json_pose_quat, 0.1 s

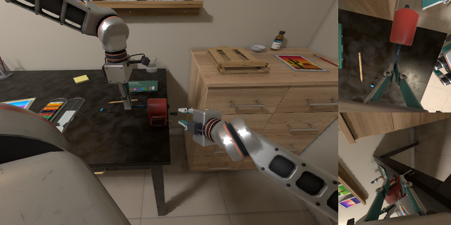R 587 299 69, 34 81 -47, -36 -35 -86, 35. L 470 485 97, 0 0 -100, -71 -70 0, 6. Camera 246 57 447, 56 51 -65, 68 -73 0
{"right": {"position": [0.587, 0.299, 0.069], "rotation": [0.511, -0.821, 0.249, -0.050], "gripper": 0.035}, "left": {"position": [0.470, 0.485, 0.097], "rotation": [0.000, 0.922, -0.386, 0.000], "gripper": 0.006}}

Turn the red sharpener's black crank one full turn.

{"left": {"position": [0.472, 0.484, 0.096], "rotation": [0.001, 0.922, -0.386, 0.001], "gripper": 0.000}}
